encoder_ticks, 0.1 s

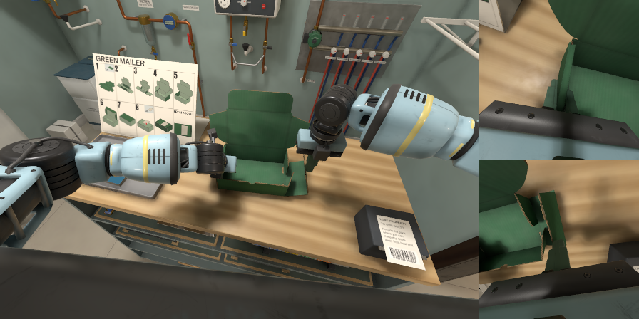R joints 97 32 -90 90 84 -86 60, 507 -161 967, 0 0 -100, -3 -100 0, 0. L joints 85 29 -97 97 35 -68 82, 553 109 884, 58 -1 -82, -2 -100 0, 9. Torso joints 493. Base. Head 6 49. Camera 122 7 1414, 66 7 -75, 10 -100 0
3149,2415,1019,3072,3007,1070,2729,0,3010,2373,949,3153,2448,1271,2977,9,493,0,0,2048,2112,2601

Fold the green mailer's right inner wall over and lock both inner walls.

3158,2402,1026,3064,3013,1058,2733,0,3001,2366,941,3145,2413,1271,2996,5,492,0,0,2048,2113,2601
